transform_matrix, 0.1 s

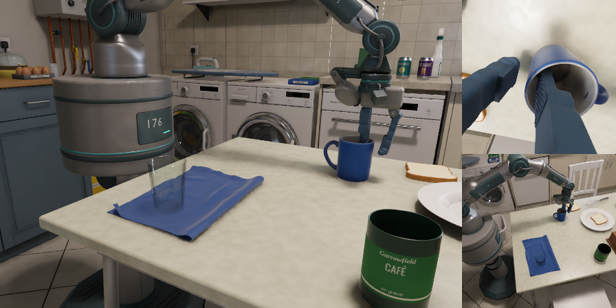R 726 98 76, -1 0 -100, -100 0 1, 26. Camera 852 -750 294, -49 83 -28, 86 51 1
matrix: -0.001 -1.000 -0.005 0.726 -1.000 0.001 -0.001 0.098 0.001 0.005 -1.000 0.076; gripper: 0.026

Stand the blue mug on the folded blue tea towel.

matrix: -0.001 -1.000 -0.002 0.728 -1.000 0.001 0.000 0.098 0.000 0.002 -1.000 0.069
